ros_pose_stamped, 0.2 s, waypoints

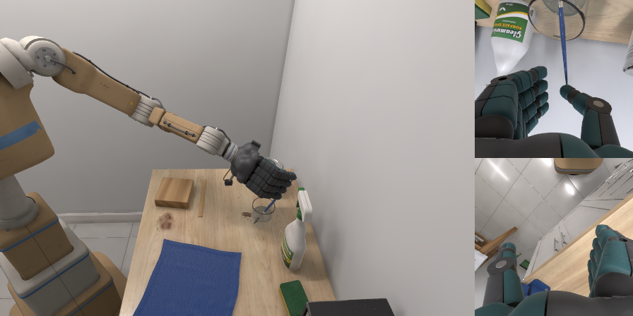R 663 -241 1107, 0 0 -100, 0 100 0, 156, tips 0 -96 181, 43 93 184, 14 93 184, -14 93 184, -43 93 184. L 668 619 1106, 82 41 -40, -53 81 -25, 24, tips 0 26 180, 43 -23 183, 14 -23 183, -14 -23 183, -43 -23 183. Camera 982 -21 1757, -48 61 -63, 75 65 6
right_pose: {position: {x: 0.6627, y: -0.2410, z: 1.1071}, orientation: {x: 0.000, y: -1.000, z: 0.002, w: 0.002}}
right_gripper: {position: 0.1564}
right_thumb: {thumb_x: 0.0000, thumb_y: -0.0958, thumb_z: 0.1806}
right_index: {index_x: 0.0427, index_y: 0.0929, index_z: 0.1837}
right_middle: {middle_x: 0.0142, middle_y: 0.0929, middle_z: 0.1837}
right_ring: {ring_x: -0.0142, ring_y: 0.0929, ring_z: 0.1837}
right_little: {little_x: -0.0427, little_y: 0.0929, little_z: 0.1837}
left_pose: {position: {x: 0.6680, y: 0.6186, z: 1.1065}, orientation: {x: -0.303, y: 0.779, z: 0.052, w: 0.547}}
left_gripper: {position: 0.0241}
left_thumb: {thumb_x: 0.0000, thumb_y: 0.0265, thumb_z: 0.1799}
left_index: {index_x: 0.0427, index_y: -0.0234, index_z: 0.1834}
left_middle: {middle_x: 0.0142, middle_y: -0.0234, middle_z: 0.1834}
left_ring: {ring_x: -0.0142, ring_y: -0.0235, ring_z: 0.1834}
left_little: {little_x: -0.0427, little_y: -0.0234, little_z: 0.1834}

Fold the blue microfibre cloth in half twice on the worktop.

right_pose: {position: {x: 0.6621, y: -0.2411, z: 1.1076}, orientation: {x: 0.000, y: -1.000, z: 0.002, w: 0.001}}
left_pose: {position: {x: 0.6415, y: 0.6021, z: 1.1209}, orientation: {x: -0.301, y: 0.781, z: 0.056, w: 0.544}}
left_gripper: {position: 0.0370}
left_thumb: {thumb_x: 0.0000, thumb_y: 0.0345, thumb_z: 0.1799}
left_index: {index_x: 0.0427, index_y: -0.0314, index_z: 0.1834}
left_middle: {middle_x: 0.0142, middle_y: -0.0314, middle_z: 0.1834}
left_ring: {ring_x: -0.0142, ring_y: -0.0314, ring_z: 0.1834}
left_little: {little_x: -0.0427, little_y: -0.0314, little_z: 0.1834}
